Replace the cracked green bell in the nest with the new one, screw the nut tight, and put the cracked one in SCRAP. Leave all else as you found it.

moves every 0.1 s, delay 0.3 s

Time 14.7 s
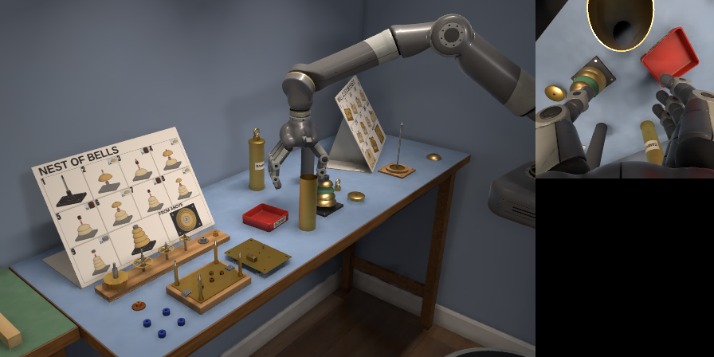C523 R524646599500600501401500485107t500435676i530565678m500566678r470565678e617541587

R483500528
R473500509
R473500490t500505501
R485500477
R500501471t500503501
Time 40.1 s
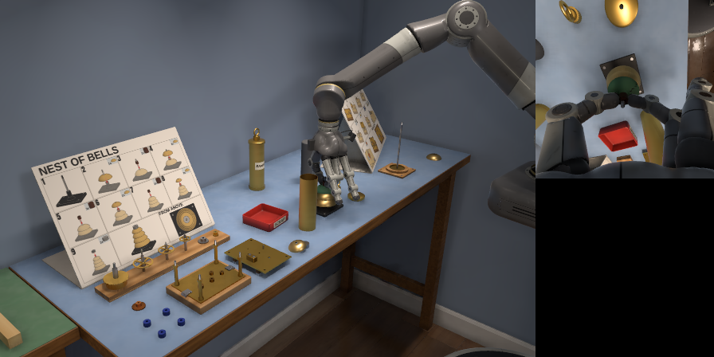C523 R542655606500600500548500412011t500480658i530611668m500514660r470612667e629539605

R500478500
R500484500
R500492500
hold
hold
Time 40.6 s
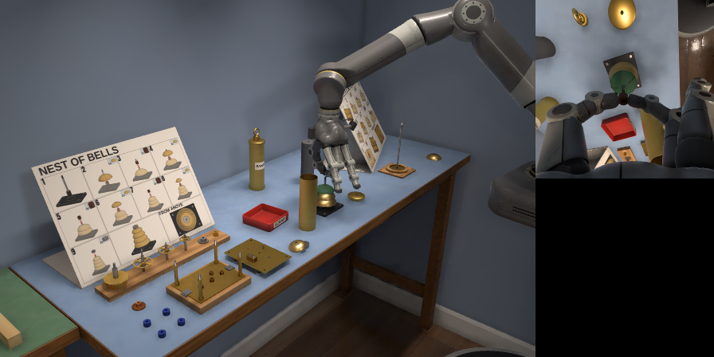C523 R541645606499600500548500412011t500480658i530611668m500514660r470606670e632535603

R500500500
R501499500500501500500
R506495496500506500500
R513492492500512500500
R521494486500519500500
R527503482500525499500
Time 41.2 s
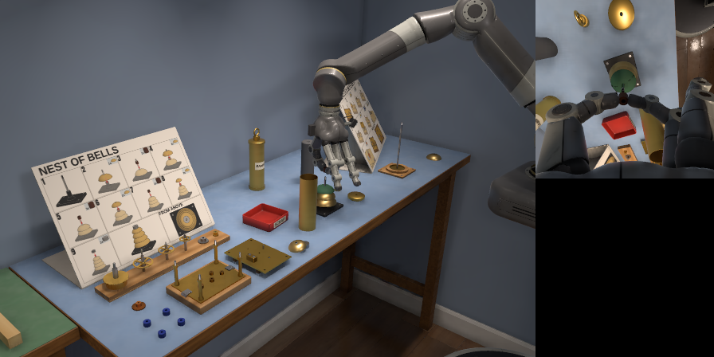C523 R543644605500600500544500410011t500480658i530611668m500514660r470605670e633534602

R527522482500526499500
R524539484500524500500
R521549487500521500500
R519550488500518500500
R513542491500513500500
